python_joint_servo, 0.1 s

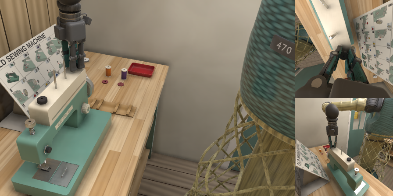R joints 114 95 50 127 78 79 -162, 473 -510 274, 0 0 -100, 28 -96 0, 22. Torso joints 848. Base. Camera 634 266 694, -41 -70 -58, -89 45 9
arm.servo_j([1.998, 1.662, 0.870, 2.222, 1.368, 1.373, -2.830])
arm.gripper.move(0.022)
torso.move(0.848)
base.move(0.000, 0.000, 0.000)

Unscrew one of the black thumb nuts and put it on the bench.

arm.servo_j([2.005, 1.664, 0.877, 2.225, 1.376, 1.386, -2.829])
arm.gripper.move(0.012)
